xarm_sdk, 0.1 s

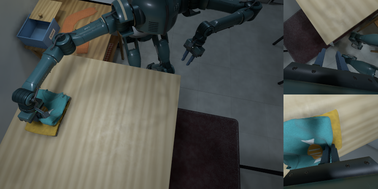R 352 -812 96, 14 -34 -93, 79 -53 31, 6. L 338 77 106, 22 -33 -92, -97 -16 -17, 34. Base. Camera 679 -392 884, -29 16 -94, 39 92 4
right.set_servo_cartesian([351.8, -811.5, 96.2, 161.6, 11.5, 52.5])
right.set_gripper_position(45)
left.set_servo_cartesian([338.4, 77.1, 105.8, -169.4, -20.9, -84.5])
left.set_gripper_position(265)
base.move(0.0, 0.0, 0.0)

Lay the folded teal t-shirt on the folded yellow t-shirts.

right.set_servo_cartesian([359.6, -816.5, 89.8, 160.2, 11.9, 52.2])
right.set_gripper_position(11)
left.set_servo_cartesian([338.5, 77.1, 105.7, -169.4, -20.9, -84.5])
